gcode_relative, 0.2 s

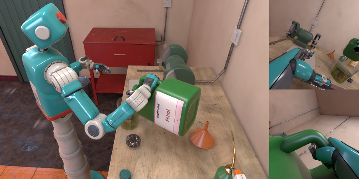R 329 -347 1206, 81 21 -55, 50 26 83, 0, tips 24 43 67, 13 23 47, 4 22 47, -5 19 44, -14 19 44. L 332 71 1062, -28 -95 -12, -96 28 -3, 63, tips 10 8 81, 14 -69 82, 3 -70 83, -8 -70 80, -19 -69 68. Camera -166 -793 1657, 52 61 -60, 75 -66 -1

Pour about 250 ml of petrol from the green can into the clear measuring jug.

T2 G91 G1 X0.0 Y0.0 Z0.0 A0.0 B0.0 C0.0 S58.9
T2 M100 (thumb) 26.0 -19.0 0.0
T2 M100 (index) 1.0 -8.0 -4.0
T2 M100 (middle) 0.0 -8.0 -1.0
T2 M100 (ring) 0.0 -3.0 -1.0
